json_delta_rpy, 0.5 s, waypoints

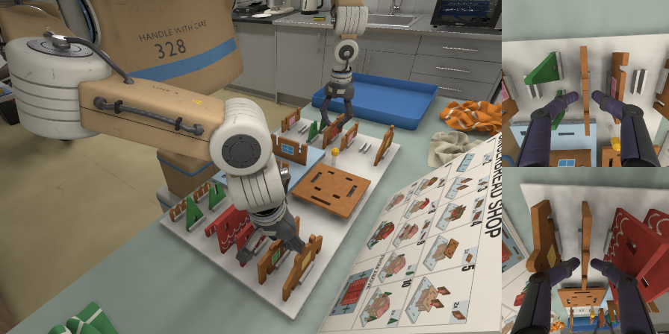R 466 -168 76, -6 34 -94, -100 0 6, 16, tips 0 -17 146, 0 16 146. L 355 331 75, 0 0 -100, 100 0 0, 20, tips 0 18 146, 0 -18 146. Base. Camera 654 -454 528, -52 60 -61, 78 62 -7

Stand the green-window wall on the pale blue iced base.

{"right": {"position": {"x": 0.1, "y": -0.1, "z": 0.1}, "rotation": {"roll": 0.2, "pitch": 0.6, "yaw": -0.1}, "grip": 0.00, "thumb": {"thumb_x": 0.0, "thumb_y": 9.6, "thumb_z": 0.0}, "index": {"index_x": 0.0, "index_y": -7.2, "index_z": 0.1}}, "left": {"position": {"x": 0.0, "y": -0.1, "z": 0.0}, "rotation": {"roll": 0.2, "pitch": 0.4, "yaw": 0.1}, "grip": 0.15, "thumb": {"thumb_x": 0.0, "thumb_y": 0.2, "thumb_z": 0.1}, "index": {"index_x": 0.0, "index_y": -0.1, "index_z": -0.1}}, "base": {"forward": 0.3, "left": -0.7, "turn_left": 0.0}}
